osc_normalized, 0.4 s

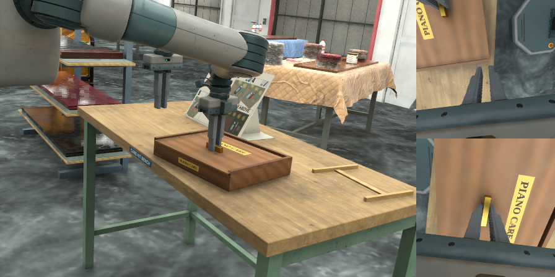R 669 -90 71, 0 0 -100, 100 -1 0, 16. L 573 87 181, 0 0 -100, -100 0 0, 14. Base. Camera -357 -1134 526, 66 70 -28, 74 -67 9

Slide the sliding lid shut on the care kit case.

[0.036, -0.001, 0.002, 0.000, 0.000, 0.000, 1.00, -0.002, 0.001, 0.001, 0.000, 0.000, 0.000, 0.78, 0.000, 0.000, 0.000]
